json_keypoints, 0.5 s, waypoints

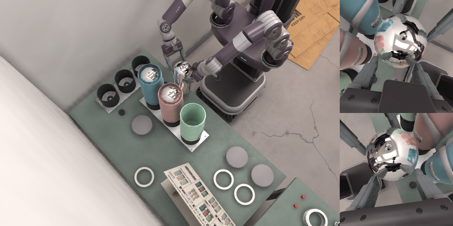R 470 -139 280, 11 47 -87, 98 -22 1, 75. L 469 -37 277, 12 -46 -88, -97 -24 0, 75. Base. Camera 996 411 1574, -22 -27 -94, -71 70 -4
{"right": {"points": [456.9, -195.6, 384.9, 424.1, -128.5, 279.7, 516.5, -149.1, 280.3]}, "left": {"points": [454.2, 19.0, 382.0, 422.9, -48.2, 276.5, 514.5, -25.2, 276.9]}, "base": [0.0, 0.0, 0.000]}

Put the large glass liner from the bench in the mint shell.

{"right": {"points": [457.1, -190.5, 504.3, 425.0, -121.9, 400.5, 514.6, -141.2, 400.6]}, "left": {"points": [453.9, 14.0, 503.2, 423.3, -54.6, 399.0, 512.5, -33.4, 399.2]}}
